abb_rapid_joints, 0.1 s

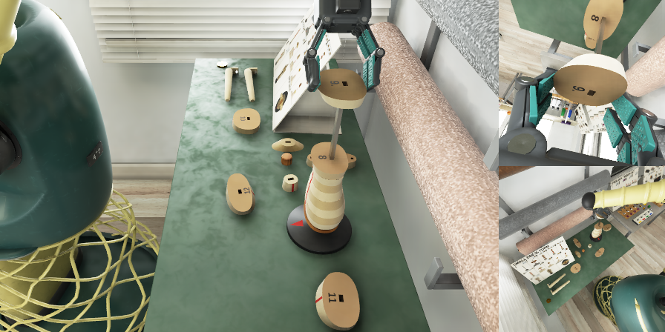R joints 147 3 50 90 120 101 -47, 696 -11 368, 16 -66 -73, 97 23 0, 77. Torso joints 405. Base. Camera 678 -607 698, -16 73 -66, 98 22 1
MoveAbsJ [147.1,3.5,50.4,90.4,120.0,101.2,-47.0], vmax, fine, tool0;
g_MoveTo 76.9;
Set_torso [405.1];
Set_base [0.0,0.0,0.0];

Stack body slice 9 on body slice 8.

MoveAbsJ [146.9,3.4,50.4,90.6,120.0,101.0,-46.7], vmax, fine, tool0;
g_MoveTo 62.0;
Set_base [0.0,0.1,0.0];
